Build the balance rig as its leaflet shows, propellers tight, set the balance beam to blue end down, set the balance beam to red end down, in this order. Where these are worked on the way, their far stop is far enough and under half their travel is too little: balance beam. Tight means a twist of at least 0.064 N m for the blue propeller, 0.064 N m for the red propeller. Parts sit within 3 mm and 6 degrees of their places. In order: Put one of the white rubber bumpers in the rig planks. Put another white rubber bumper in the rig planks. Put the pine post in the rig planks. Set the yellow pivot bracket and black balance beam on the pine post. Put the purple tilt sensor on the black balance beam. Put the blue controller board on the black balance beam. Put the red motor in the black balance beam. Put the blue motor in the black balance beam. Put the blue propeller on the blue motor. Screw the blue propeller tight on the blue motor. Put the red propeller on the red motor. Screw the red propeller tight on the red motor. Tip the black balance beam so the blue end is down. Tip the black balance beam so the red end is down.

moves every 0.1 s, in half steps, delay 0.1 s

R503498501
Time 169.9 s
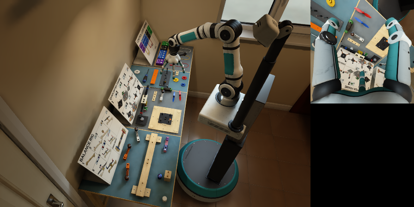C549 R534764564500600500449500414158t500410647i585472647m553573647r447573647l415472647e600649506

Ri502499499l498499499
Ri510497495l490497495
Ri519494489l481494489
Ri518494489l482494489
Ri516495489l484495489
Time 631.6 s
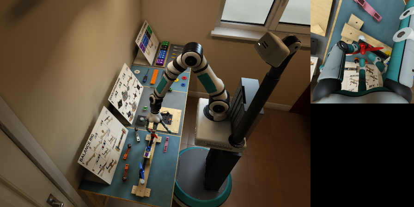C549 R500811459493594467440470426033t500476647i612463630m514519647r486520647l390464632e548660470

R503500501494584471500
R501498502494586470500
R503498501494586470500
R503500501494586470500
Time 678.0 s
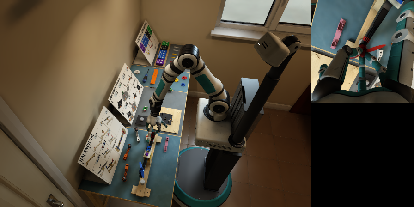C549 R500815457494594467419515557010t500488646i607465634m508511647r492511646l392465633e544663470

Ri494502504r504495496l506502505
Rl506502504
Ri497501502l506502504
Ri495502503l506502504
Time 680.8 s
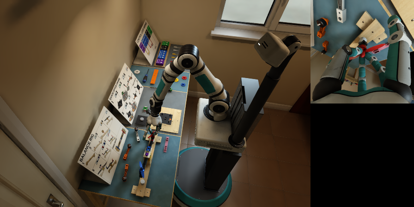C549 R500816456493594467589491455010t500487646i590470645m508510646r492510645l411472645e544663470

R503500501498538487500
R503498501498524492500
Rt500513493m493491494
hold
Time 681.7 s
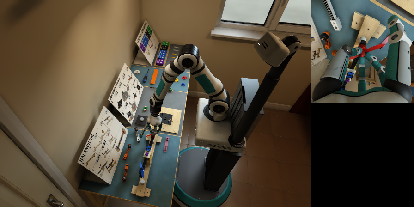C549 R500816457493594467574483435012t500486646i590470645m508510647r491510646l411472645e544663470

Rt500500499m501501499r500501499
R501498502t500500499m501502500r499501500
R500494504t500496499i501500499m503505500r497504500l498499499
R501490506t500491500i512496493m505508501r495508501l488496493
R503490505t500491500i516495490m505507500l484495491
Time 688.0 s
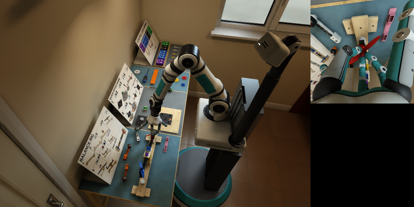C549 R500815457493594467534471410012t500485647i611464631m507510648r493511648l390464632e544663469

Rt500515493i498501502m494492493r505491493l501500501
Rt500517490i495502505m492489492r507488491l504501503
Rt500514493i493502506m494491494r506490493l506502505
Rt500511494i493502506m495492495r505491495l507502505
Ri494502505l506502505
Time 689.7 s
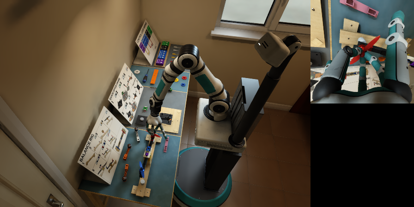C549 R500816457493594467422475443009t500488647i597468642m507510647r494511647l406470643e544663470

R500500500495588469500t500514492r505487493l503501501
R503502501494586470500
R503502501494588470500
R503502501494588470500
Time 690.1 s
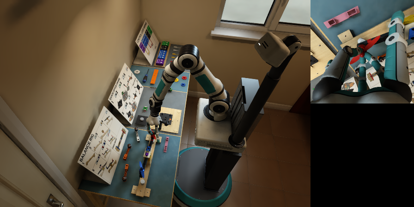C549 R500816457494594468400495505009t500488647i597468642m507510647r494511647l409471644e544663469

R503502501494588470500
R502502499494588470500
R502502499494586470500
R502502499494586470500
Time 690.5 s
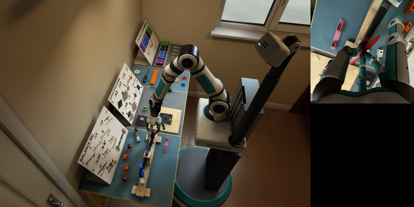C549 R500816457494594467427518566009t500488647i597468642m507510647r494511647l410471644e544663469

R502500499494588470500
R504500498494588470500
R504502498494588470500
R502500499494588470500
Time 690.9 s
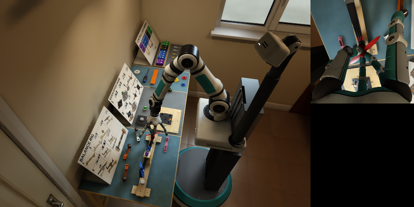C549 R500816457494594467487532594009t500488647i597468642m507510647r494511647l410471644e544663470

R502500499494588470500
R502502499494586470500
R502500499494586470500
R504500498494588470500
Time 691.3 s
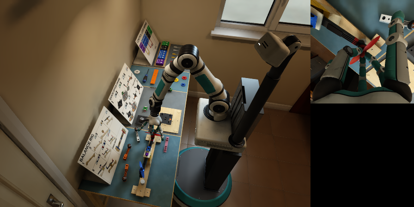C549 R500816457494594467555531578009t500488647i597468642m507510647r494511647l410471644e544663470

R504500498494588470500
R502500499494588470500m493488492r505487492l501500501
R502500499494588470500
R504500498494586470500
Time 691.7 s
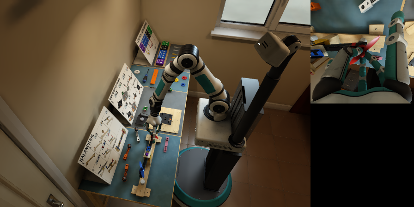C549 R500816457493594467596515524009t500488647i597468642m507510647r494511647l410471645e544663470

R502500499494586470500
R502500499494580471500
R502500499496570475500
R502500499497554481500
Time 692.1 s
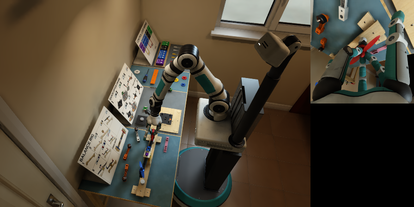C549 R500816457493594467592493462009t500487647i597468642m507510647r494511647l410471645e544663470

R502500499498540487500
R503500501498526492500
hold
hold
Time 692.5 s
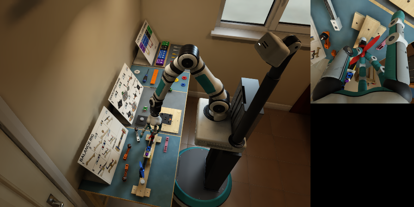C549 R500816457493594467574483435009t500487647i597468642m507510647r494511647l411471645e544663470

Rt500511494i502499499m495491494r503490495
R503498501t500504498i501500500m498497498r501497498
Rt500499500m500501500r500501500
Ri499500501
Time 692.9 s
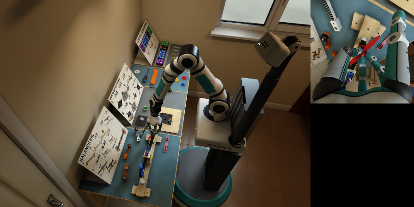C549 R500816457493594467574483435010t500487647i598468641m507510647r494511647l411471645e544663470

Rt500499500m501500500r499500500
R504496503m501500500r499500500
R502494504t500497499i502500499m502502499r498502499l498500499
R502490504t500494499i506498496m504505499r495505499l491497495
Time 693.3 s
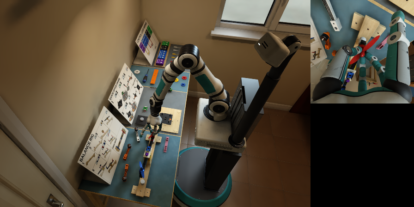C549 R500815457493594467574483435014t500485648i597468642m509511647r492513647l410471645e544663470

R503488505t500491499i508498494m505507500r493508499l487496492
R505488506m505507500l484495489
R505490504i509497492r496504500l487496491
R504492503500498500500i509497492l490497492
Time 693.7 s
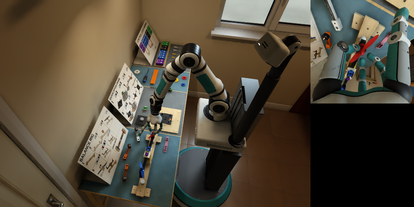C549 R500813458493594467574483435031t500476647i601467639m513518646r486519646l397467637e546662470

R501494502501482506500i508497494l493498494
R501496502502462513500l497499497
R501498502504442521500l498499498
R503498501505424527500i505499495
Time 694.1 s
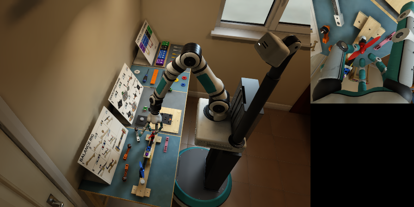C549 R500812458494594467586489451033t500476647i608465633m514520646r485520646l391465633e547661470

R503498501506418530500i504499496l496499496
R501498502506416530500
R501498502506416529500
R501498502504416529500l498499498
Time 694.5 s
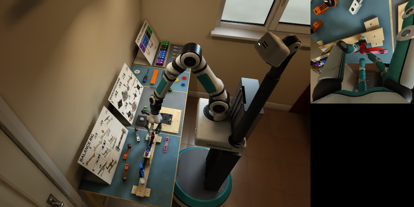C549 R500812458493594467599511512033t500476647i612464629m514520646r485520646l391465632e547661470

R501498502505416531500
R503498501506416530500
R503498501506416529500l496499496
R504500503506416529500
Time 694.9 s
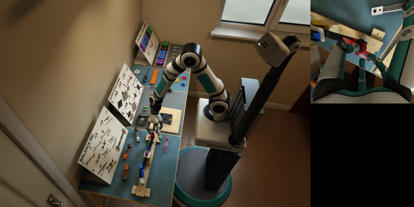C549 R500812458494594467567529569033t500476647i613464629m515520646r485520646l391465633e547661470

R504500503505416531500
R503498501505416531500
R503498501506416529500
R503498501506416529500
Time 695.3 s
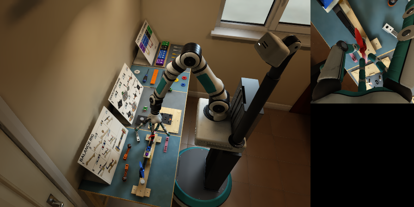C549 R500812458494594467505534594033t500476647i613464629m515520646r485520646l390465632e547661470

R503498501506416530500
R501498502506416530500
R501500502506416529500
R503500501506418529500
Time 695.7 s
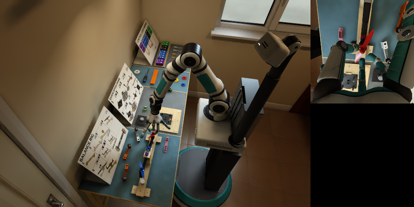C549 R500812458494594467440523577033t500476647i613464629m515520646r485520646l390465632e547661470

R503498501505428527500
R501498502504440521500
R501498502503454514500
R503500501501468511500
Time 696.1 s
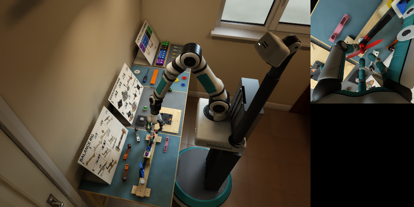C549 R500812458494594467407507537033t500476647i613464629m515520646r485520646l390465632e547661470

R503502501501484506500
R502506499
R503508496
R503510496
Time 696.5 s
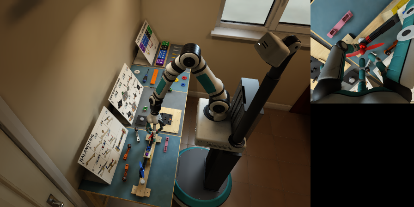C549 R500814458494594467404503527033t500476647i613464629m515520646r485520646l390465632e546662470

R503508496
R501506497
hold
R503500501
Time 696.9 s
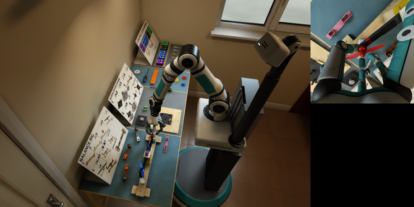C549 R500816457494594467404503527033t500476647i613464629m515520646r485520646l390465632e544663470

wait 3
Rt500503500m498498500r502498500
Rt500505500m497497500r503497500
Rt500505500m497496500
Rt500505500m497496500r502496500
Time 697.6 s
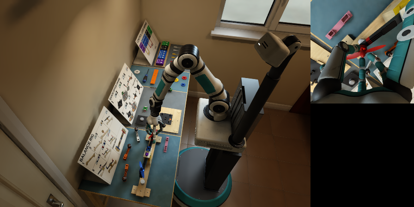C549 R500816457494594467404503527028t500479647i613464629m513518647r487518646l390465632e544663470

Rt500505500m497496500r502496500
Rt500505500m497496500r502496500
Rt500505500m497496500r503496500
Rt500505500m497495500r503496500
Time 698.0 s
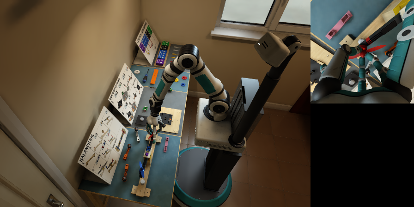C549 R500816457494594467404503527017t500485647i613464629m510514647r489514646l390465632e544663470

Rt500505500m497495500r503496500
Rt500501500m499498499r503496500
Rt500504497i500500501m498496497r502498498l497499497
Rt500509494i497501503m495492494r504494495l499499499
Rt500513493i494502505m493489493r506492494l503500502
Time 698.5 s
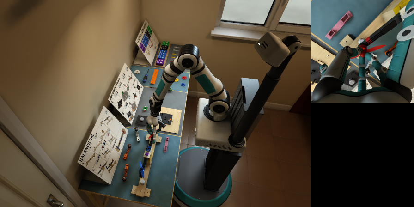C549 R500816457494594467404503527012t500487647i613463629m509513648r491511647l390465632e544663470

Rt500509495i494502505m494491495r505494496l506501504
Ri494502505l507502505
Ri494502505m495491495l504502503
Rt500509495i494502505
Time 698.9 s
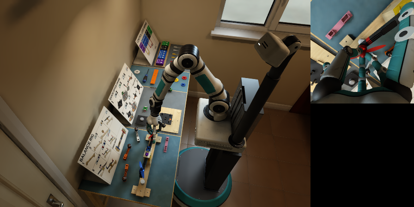C549 R500816457494594467404503527011t500489646i607465634m508512647r492511646l399467639e544663470

R503500501i494502504r505493496l499500499
Ri494502504
R503500501499510498500t500510494i493502504m495490494r505493495
R503500501498526492500i493502504
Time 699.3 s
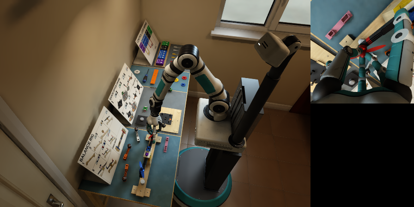C549 R500816457494594467404503527011t500489646i600468640m508512647r492511646l404469643e544663470

R503500501496548484500i493502504m494491494
R502500499494568476500i494502503m493491494
R503500501494580471500t500511494r505492495
R501500502494584470500t500512493i497501501m492489493r506491494
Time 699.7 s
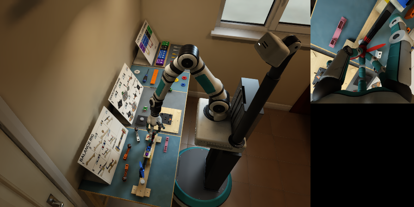C549 R500816457493594467420515558010t500489646i592470644m508511647r492511646l405469643e544663470

R501500502494584470500
R501500502494584471500
R503500501494584471500m492490493
R504500503494584470500
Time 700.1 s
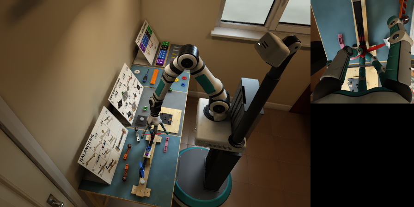C549 R500816457494594467476531592010t500489646i589471645m508511647r492511646l405469643e544663470

R504500503494584470500
R504500503494584471500
R504500503494584471500
R504500503494584470500
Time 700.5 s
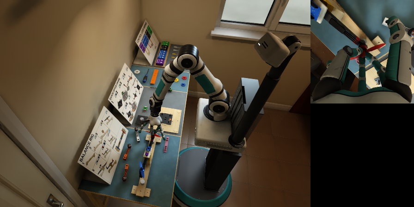C549 R500816456493594466543533584010t500488646i589471645m508511647r492511646l405469643e544663470

R503500501494584470500
R503500501495584469500
R504498503495584469500
R504498503494584471500
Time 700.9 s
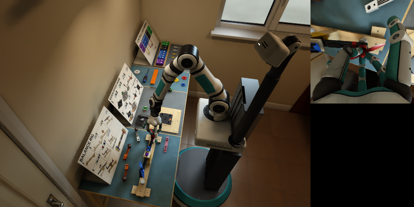C549 R500816456494594466590520538010t500488646i589471645m508511647r492510646l405469643e544664470

R504500503494584471500
R504500503494584471500t500513492r505492495
R503500501494578471500
R504498500494568476500
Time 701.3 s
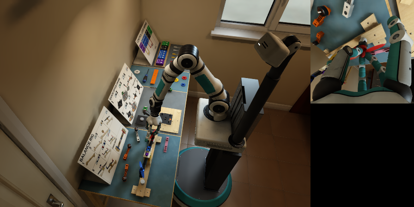C549 R500816457493594467597498475010t500488646i589471645m508511647r492510646l405469643e544663470

R504498500497552481500
R504500500498538487500
R504500500498524492500
hold
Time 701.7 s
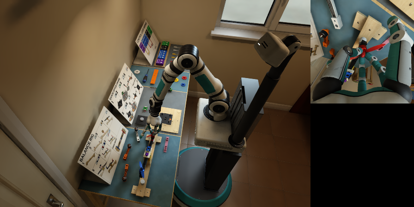C549 R500816457493594467577484438010t500488646i589471645m508511647r492510646l405469643e544663470

hold
hold
R503498501t500507496m496495497r503496497l498499499
R504496503t500501500m500499500r500499500l499500500
R504496503500500500500t500499500m500501500r500501500
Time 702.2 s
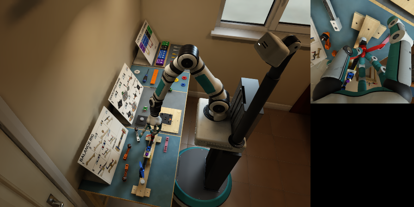C549 R500816457493594467574483435011t500488647i589471645m508511647r491511646l405469643e544663470

Rm501501500r500501500
R503498501t500500499r500501499
Rt500499499i502499499m501501499r499501499l498499499
R504494503t500495499i506498497m503504500r497504500l495498496
R505492504t500490499i513496493m505507500r495507501l490497493
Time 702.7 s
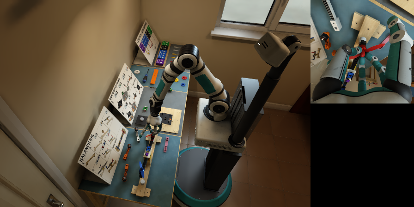C549 R500816457493594467574482435015t500485647i590471645m509512646r490512645l405469643e544663470

R503490505t500490500i513496492m505507500r495508501l486495490
R503488505t500494500i513496491r497505501l487496490
R503488505i511496491
R502490504501496502500i510497493
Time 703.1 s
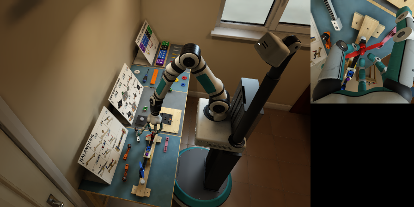C549 R500813457493594467574483435033t500475646i604466636m514519646r486519646l392465634e546662470

R502494504501480506500i506498496l496499496
R501498502503460514500i504499497
R501500502505436522500l496499496
R503498501506418529500l498499498
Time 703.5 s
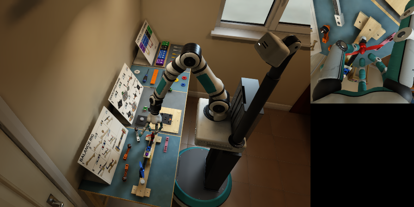C549 R500813458493594467588490453033t500475646i612464630m514520646r486519647l391465633e547661470

R503498501505410531500
R503498501506408533500
R501498502506408533500l496499496
R503498501506410533500
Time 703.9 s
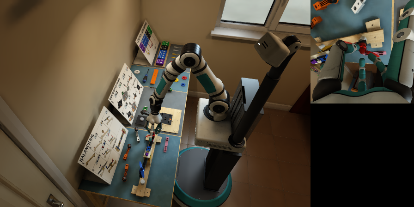C549 R500813458493594467597514520033t500475646i612464630m514520646r486519647l391465633e546661470

R503498501506410533500
R503498501506408533500l498499498
R503498501507408532500
R503498501507408532500
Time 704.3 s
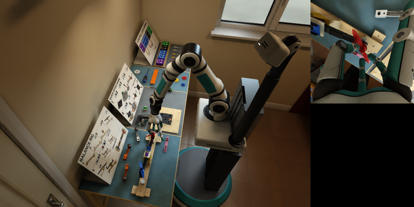C549 R500813458493594467556531577033t500475646i612464630m514520646r486519647l391465633e547661470

R503498501505408531500l496499496
R501498502505410531500
R502500504506410533500
R504500503506408533500l498499498
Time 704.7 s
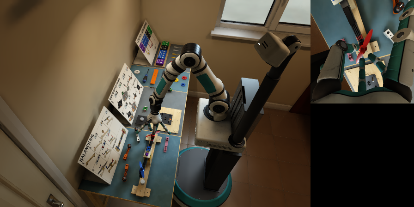C549 R500813458494594467485532593033t500475646i612464630m514520646r486519647l391465632e547661470

R503498501507408532500
R501498502507408532500
R501498502506408533500l496499496
R501498502505410531500
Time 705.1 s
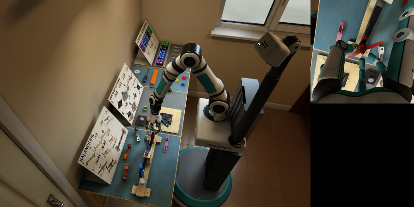C549 R500813458494594467421516560033t500475646i612464630m514520646r486519647l391465633e547661470

R503498501506410530500
R503500501507408532500l498499498
R503500501506408533500
R504498503506408533500
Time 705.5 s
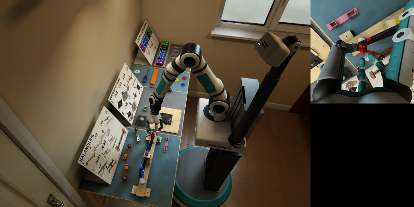C549 R500813458494594467401492494033t500475646i612464630m514520646r486519647l391465633e547661470

R504498503506408533500l496499496
R503498501507410532500
R501498502507410532500
R501498502506408533500l498499498
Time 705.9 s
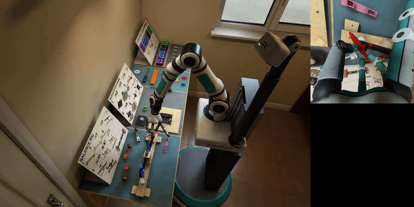C549 R500813458493594468432472432033t500475646i612464630m514520646r486519647l391465632e547661470

R503498501506408533500
R503498501506410530500
R503498501506422526500l496499496
R503498501505436522500
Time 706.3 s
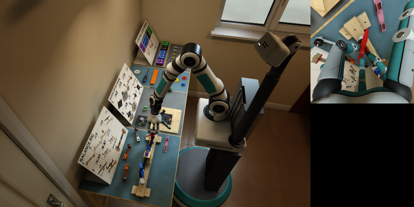C549 R500813458494594467499467406033t500475646i612464630m514520646r486519647l391465633e547661470

R503498501503452519500
R503500501502466513500
R502502499501482506500
R501506497
